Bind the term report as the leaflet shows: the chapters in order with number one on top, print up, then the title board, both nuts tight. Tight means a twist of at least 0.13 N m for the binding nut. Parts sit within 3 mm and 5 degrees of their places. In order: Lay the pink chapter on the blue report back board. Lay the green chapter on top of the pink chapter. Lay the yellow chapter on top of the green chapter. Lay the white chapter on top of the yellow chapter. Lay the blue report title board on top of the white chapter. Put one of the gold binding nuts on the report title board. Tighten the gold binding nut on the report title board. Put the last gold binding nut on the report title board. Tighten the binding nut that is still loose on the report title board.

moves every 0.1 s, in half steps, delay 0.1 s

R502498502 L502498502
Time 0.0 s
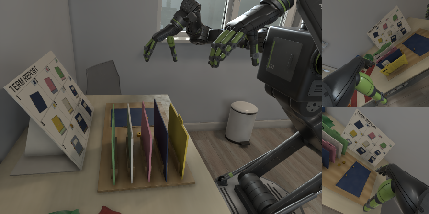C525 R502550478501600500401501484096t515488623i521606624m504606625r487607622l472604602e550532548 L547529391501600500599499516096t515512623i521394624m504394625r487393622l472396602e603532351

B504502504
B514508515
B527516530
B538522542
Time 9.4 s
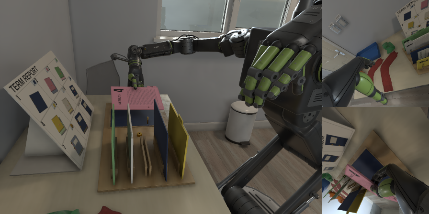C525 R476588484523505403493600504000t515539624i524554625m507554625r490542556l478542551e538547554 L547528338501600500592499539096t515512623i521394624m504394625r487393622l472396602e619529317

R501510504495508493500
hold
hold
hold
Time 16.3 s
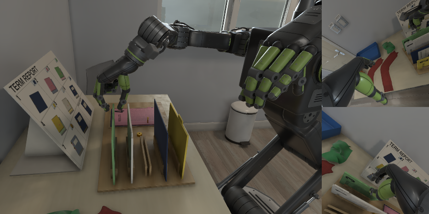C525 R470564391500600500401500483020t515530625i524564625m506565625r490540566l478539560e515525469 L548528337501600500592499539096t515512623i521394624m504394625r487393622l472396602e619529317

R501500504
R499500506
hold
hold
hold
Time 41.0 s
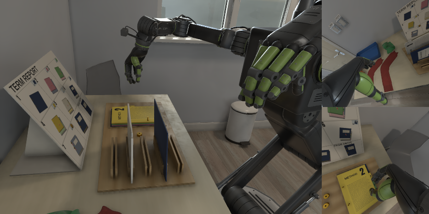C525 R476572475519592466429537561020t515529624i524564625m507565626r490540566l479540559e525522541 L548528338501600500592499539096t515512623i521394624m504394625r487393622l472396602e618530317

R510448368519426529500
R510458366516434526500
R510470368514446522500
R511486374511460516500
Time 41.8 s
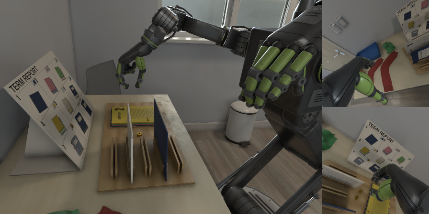C525 R479560422504600497400504494020t515529624i524564625m507565626r490540566l479540559e513512501 L548529337501600500592499539096t515512623i521394624m504394625r487393622l472396602e618530317

R510502401501488506500
R509506423501492504500
R508506440501494504500
R504514463
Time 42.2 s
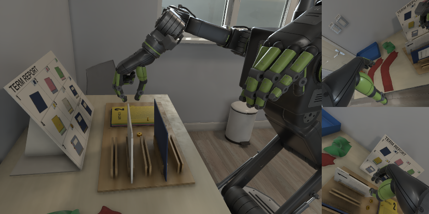C525 R480561400501600500401501484020t515529624i524564625m507565626r490540566l479540559e514511481 L548529337501600500592499539096t515512623i521394624m504394625r487393622l472396602e618530317

R503520481
R503514493
hold
hold
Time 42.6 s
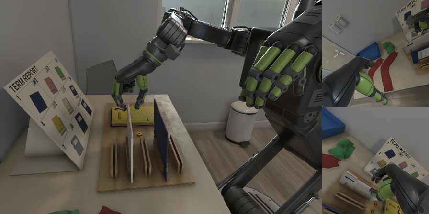C525 R481565394500600500401500483020t515529624i524564625m507565626r490540566l479540559e515513475 L548529337501600500592499539096t515512623i521394624m504394625r487393622l472396602e618529317

hold
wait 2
R499498506
hold
hold
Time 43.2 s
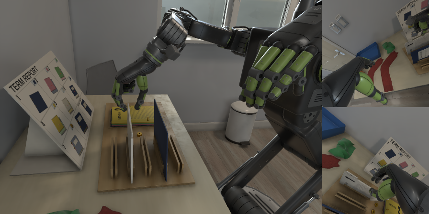C525 R481564394500600500401500483020t515529624i524564625m507565626r490540566l479540559e515513475 L548529337501600500592499539096t515512623i521394624m504394625r487393622l472396602e618530317

hold
R501508504
R501522504
R501538504
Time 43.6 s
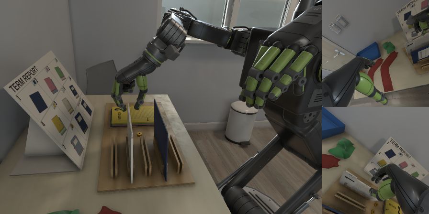C525 R481565394500600500401500483020t515529624i524564625m507565626r490540566l479540559e515513475 L548529337501600500592499539096t515512623i521394624m504394625r487393622l472396602e618530317

R501548504
R501548504
R500538502t500505500i500495500m500494500
R500520502
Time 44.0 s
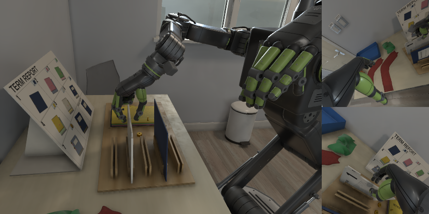C525 R481575394500600500401500483020t515529624i524564625m507565626r490540566l479540559e514518475 L548529337501600500592499539096t515512623i521394624m504394625r487393622l472396602e618530317

Ri500494500m500494500
Rt500504500i500494500m500494500
Rt500504500i500494500m500494500
Rt500504500i500494499m500494499
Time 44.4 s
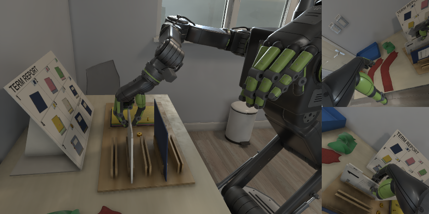C525 R481578394500600500401500483008t515534624i524558626m507557626r490540566l479540559e514520475 L548529337501600500592499539096t515512623i521394624m504394625r487393622l472396602e618530317

Rt500504500i500495499m500495499
Rt500504498i499498499m499497498
Rt501511496i498496498m499496497r500500498l500500498
Rt502517493i498493497m499493496r500500497
R503494504r500500497l501500497
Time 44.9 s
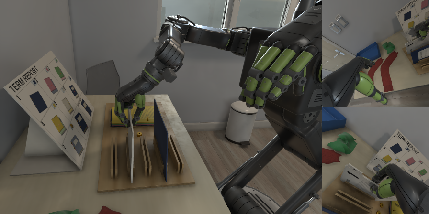C525 R481578394500600500401500483001t515537624i524553625m506553625r490540565l479540558e514520475 L548529337501600500592499539096t515512623i521394624m504394625r487393622l472396602e618530317

R503476504r500500497
R501456506m499492496r500500497l501500498
R499444508r500500497l500500498
R500442512r500500497l500500498
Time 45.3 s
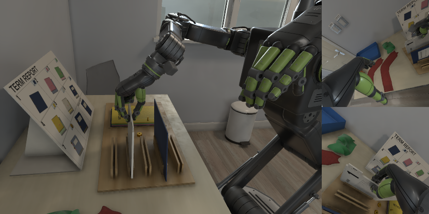C525 R481572395500600500401500483000t515538624i524553625m506553625r490540561l479540555e514517476 L548529337501600500592499539096t515512623i521394624m504394625r487393622l472396602e618530317

R495456533
R492472558r500501497l500501498
R485480590
R481480617
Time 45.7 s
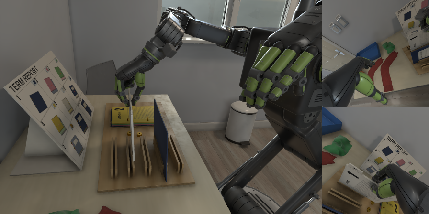C525 R479564403500600500401500483000t515538624i524553625m506553625r490540558l479540553e514513483 L548529337501600500592499539096t515512623i521394624m504394625r487393622l472396602e618530317

R478484634t501514495i498492497r499501499l500501499
R479488639
R480492633
R483494616500500498500r500502499l500500499
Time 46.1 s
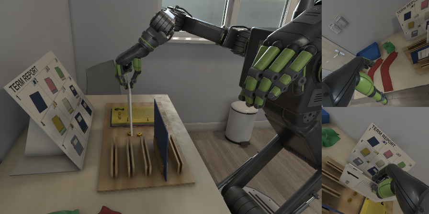C525 R475562432499600500401499483000t515538624i524553625m506553625r490541557l478542552e514512509 L548528337501600500592499539096t515512623i521394624m504394625r487393622l472396602e618530317

R486496600494508491500
R490500587488516480500
R491504581478528465500
R493506580468540453500
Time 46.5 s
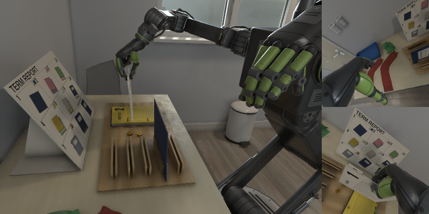C525 R472562453510599493401509491000t515538624i524553625m506553625r490543556l478541551e519516529 L548528337501600500592499539096t515512623i521394624m504394625r487393622l472396602e618530317

R495510578460548444500
R498514571460550442500
R501516565460548442500
R503518556462546445500
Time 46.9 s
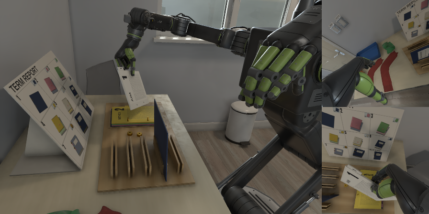C525 R472564467539581457414549516000t515538624i524553625m506553625r490543556l478541551e525522541 L548528338501600500592499539096t515512623i521394624m504394625r487393622l472396602e618530317

R504526548465542449500e521520529
R505536544466540453500 Le504496499
R507550541466540453500
R511560539465540451500
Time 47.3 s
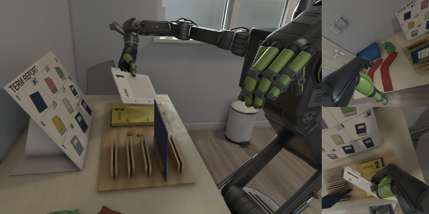C525 R473570476544549425446582521000t515537624i524553625m506553625r490543556l478541551e530527548 L548528337501600500592499539096t515512623i521394624m504394625r487393622l472396602e618529317

R512568535468540453500t502516494m500494497
R511570531468538455500
R511566527471534460500
R510558523476528466500
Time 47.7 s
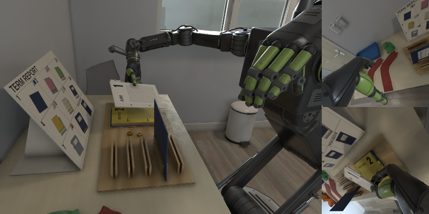C525 R475584483530514406483598510000t515537624i524553625m507553625r490543556l478541551e535534553 L547528338501600500592499539096t515512623i521394624m504394625r487393622l472396602e619529317

R509542515484520474500
R505526507489514486500
R505512503495508493500
hold
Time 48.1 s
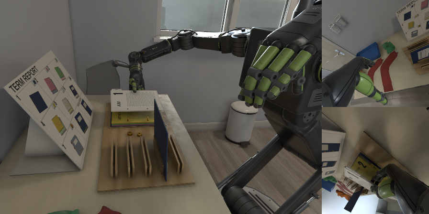C525 R475592486517500401500600499000t515537624i524553625m507553625r490543556l478541551e536539554 L547528338501600500592499539096t515512623i521394624m504394625r487393622l472396602e619529317

hold
hold
hold
R502496498
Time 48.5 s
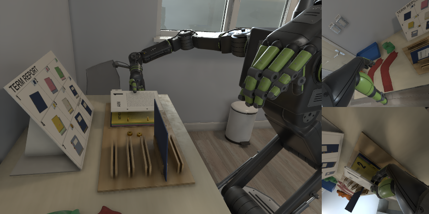C525 R476592486517499401500600499000t515537624i524553625m507553625r490543556l478541551e537539554 L547528338501600500592499539096t515512623i521394624m504394625r487393622l472396602e619529317

R503496495
R503496495
hold
hold
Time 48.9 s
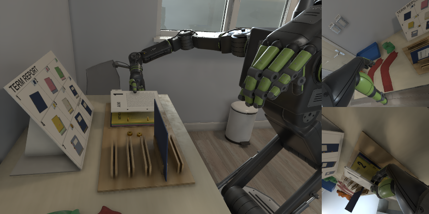C525 R476592485517499401500600499000t515537624i524553625m507553625r490543556l478541551e537539554 L547528338501600500592499539096t515512623i521394624m504394625r487393622l472396602e619529317

R506502487
R510508476504502499500
R513510471506504499500
R512506474506504499500
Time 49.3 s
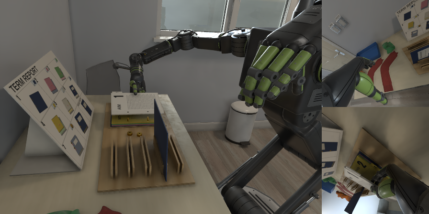C525 R477594482516501401501600501001t515537624i524553625m507553625r490543556l478541551e536540554 L547528338501600500592499539096t515512623i521394624m504394625r487393622l472396602e619529317

R507502483
hold
hold
R502498502
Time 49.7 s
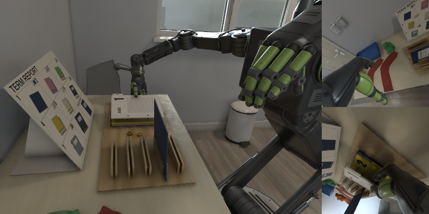C525 R478595479515503401501600503000t515537624i524553625m507553625r490543556l478541551e536539554 L547528338501600500592499539096t515512623i521394624m504394625r487393622l472396602e619529317

hold
hold
hold
R502498502
Ri497492497m499495498
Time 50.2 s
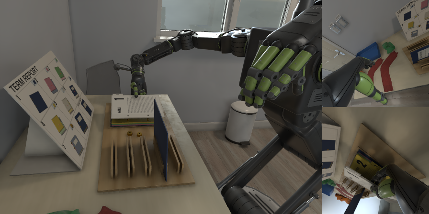C525 R478595479515503401501600503000t515537624i524553625m507553625r490543556l478541551e536539554 L547528338501600500592499539096t515512623i521394624m504394625r487393622l472396602e619529317

hold
hold
R500500500
R500502500
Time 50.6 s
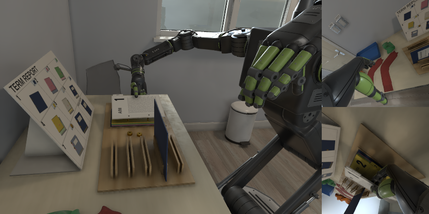C525 R478595479515503401501600503001t515537624i523553625m506553625r490543556l478541551e536539554 L547528338501600500592499539096t515512623i521394624m504394625r487393622l472396602e619529317

R500504500
R502506500
R502502498506500501500
R502496498512500502500
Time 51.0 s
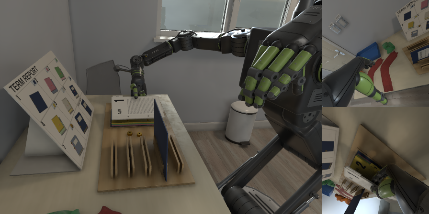C525 R477597479515504401501600504001t515537624i523553625m506553625r490543556l478541551e536540554 L547528338501600500592499539096t515512623i521394624m504394625r487393622l472396602e619529317

R502494498509500503500
hold
hold
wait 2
R504496497
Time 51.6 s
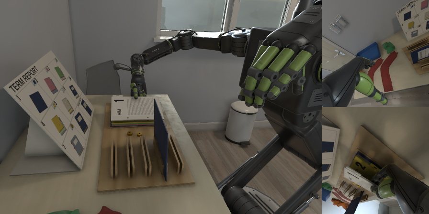C525 R477596479515509401500600509000t514537624i523553625m506553625r490543556l478541551e536539554 L547528338501600500592499539096t515512623i521394624m504394625r487393622l472396602e619529317

hold
R502496498
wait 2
R502496498512498502500t501512496i499494498m500496499
R502496498525498506500t500504499i500498500m500499500
R502494498536496508500t500499500i500501500m500501500
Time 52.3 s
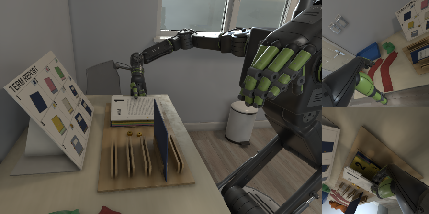C525 R477596479515515402499599515001t514537624i523553625m506554625r490543556l478541551e536538554 L547528338501600500592499539096t515512623i521394624m504394625r487393622l472396602e619529317

R502496500544496511500t500497500i500503500m500503500
R502502502552498509500t500495500i500507500m500505499
R501506504554500509500t501493500i500509499m500508499r500498504l500499504e479474481
R499506506550500510500t501497500i500509499m500506500r500499503l500499503
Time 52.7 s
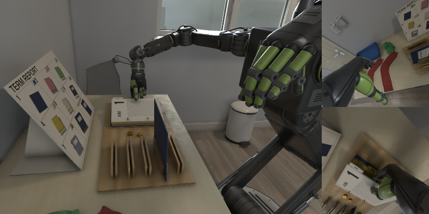C525 R477598480515548414492588547010t514533624i523558626m506558625r490543556l478541551e534534552 L547528338501600500592499539096t515512623i521394624m504394625r487393622l472396602e619529317

R500506510546500510500t501497500m500506500r500498506l501498506
R499502520538500508500r500500504l500500503
R497498529529500505500i500500501r500500504l500500503
R495498531521500503500r500500502l500500502
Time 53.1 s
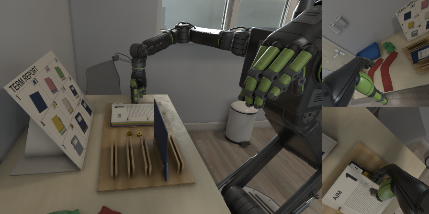C525 R477600484512573433487568572021t515530624i523565625m506566625r490541562l478540557e530530548 L548528337501600500592499539096t515512623i521394624m504394625r487393622l472396602e619529317

R497496529514500502500m500499500r500500502
R496484527511500502500r500500502
R498470523509498505500l501500501
R503452508509490507500r500499501
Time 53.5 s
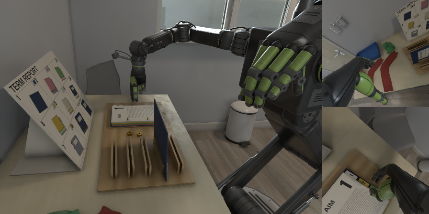C525 R475599490510580441486560579021t515529624i523565626m506565625r490541565l478540558e530529548 L547528338501600500592499539096t515512623i521394624m504394625r487393622l472396602e619529317

R506438489512478508500r500499501
R511428470513464514500e494472491
R513420455513452518500e491464485
R518420448514444520500e491470485
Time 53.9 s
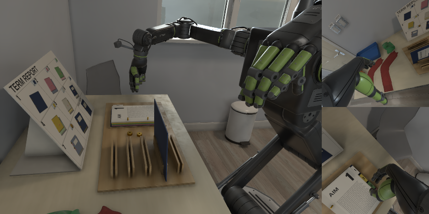C525 R477585487514586450465551578020t515529624i523565626m506565625r490540566l479540559e530525548 L547528338501600500592499539096t515512623i521394624m504394625r487393622l472396602e619529317

R520426440514440522500e489474482
R524432425516436524500e481470469
R531436408518430525500e474464456
R538442388519426527500e469458438
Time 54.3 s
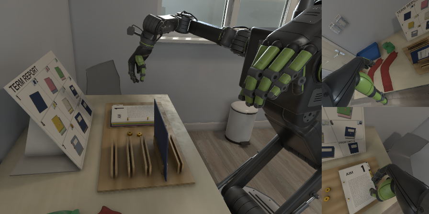C525 R481570473518593469425533557020t515529624i523565626m506565625r490540566l479540559e527518543 L548528338501600500592499539096t515512623i521394624m504394625r487393622l472396602e619529317

R542448373519426527500
R545458371518434525500
R544472375514446522500
R539486382509460515500
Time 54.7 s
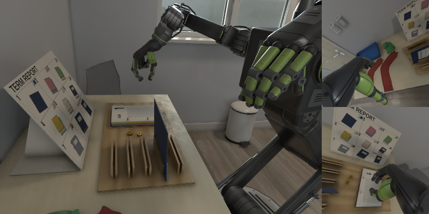C525 R489561447510599491402511514020t515529624i523565626m506565625r490540566l479540559e520509527 L548529337501600500592499539096t515512623i521394624m504394625r487393622l472396602e619529317

R537496384506472509500
R536500386505478507500
R536502388503480508500e494486390
R535502395501484508500e503486396
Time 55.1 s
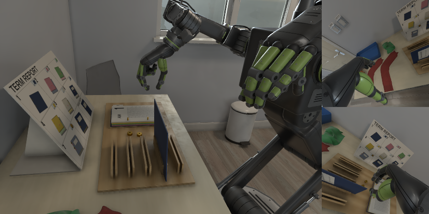C525 R496560422504600498400504492020t515529624i523565626m506565625r490540566l479540559e515505504 L548529337501600500592499539096t515512623i521394624m504394625r487393622l472396602e619529317

R530502404501488506500
R522504425501490504500
R517506442500494502500
R510514464
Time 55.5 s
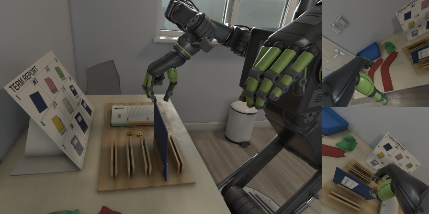C525 R502561402500600500401500483020t515529624i523565626m506565625r490540566l479540559e516503484 L548529337501600500592499539096t515512623i521394624m504394625r487393622l472396602e619529317

R505520481
R501514494
R502504500
hold
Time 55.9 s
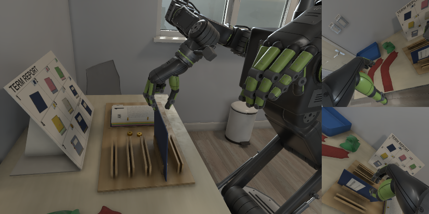C525 R503565397500600500401500483020t515529624i523565626m506565625r490540566l479540559e517505478 L548529337501600500592499539096t515512623i521394624m504394625r487393622l472396602e619529317

hold
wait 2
R499498506
hold
hold
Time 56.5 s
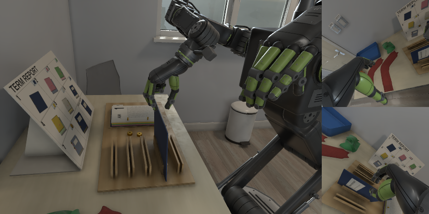C525 R503565398500600500401500483020t515529624i523565626m506565625r490540566l479540559e517506478 L548529337501600500592499539096t515512623i521394624m504394625r487393622l472396602e619529317

hold
R503508504
R503522504
R501536504
R500542502
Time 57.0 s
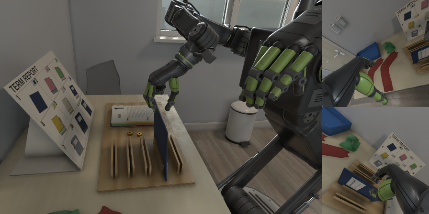C525 R503567398500600500401500483020t515529624i523565626m506565625r490540566l479540559e516507478 L548529337501600500592499539096t515512623i521394624m504394625r487393622l472396602e619529317

R500540502
R502530502t500504500i500494499m500495500
R503516504
Ri500495500m500495500
